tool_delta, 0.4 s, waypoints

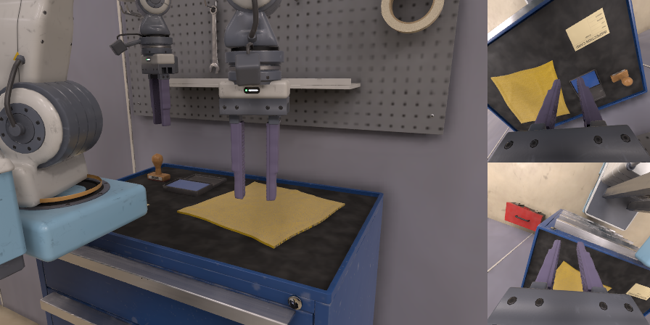R 13 155 455, 0 100 -1, -98 0 20, 30. L -183 112 813, 0 100 0, -63 0 77, 30. Camera 1272, 0 25 97, 100 2 0

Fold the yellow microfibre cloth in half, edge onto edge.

R412496543501499436500 L492460563500500584500
